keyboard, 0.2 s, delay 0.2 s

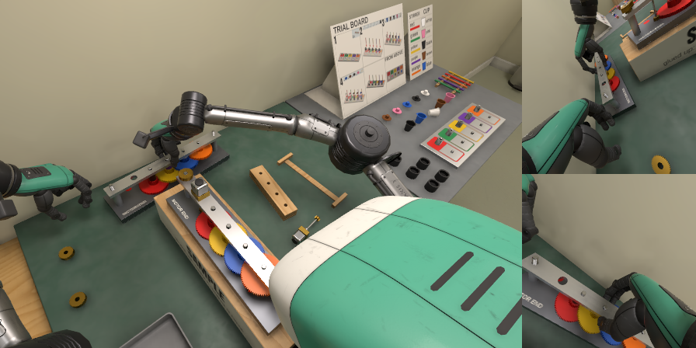R -189 544 514, -1 100 -1, -70 0 71, 24, tips 16 26 124, 24 66 125, 7 66 125, -10 43 56, -22 42 51. L -364 552 358, 0 100 0, -60 0 -80, 33, tips 15 -22 125, 24 -70 125, 7 -71 126, -10 -40 66, -21 -39 59. Base. Camera 621, 6 75 66, 100 -8 0

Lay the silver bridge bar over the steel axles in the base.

R> r2 x2 thumb -3 -22 7 index 1 10 3 middle 1 10 4
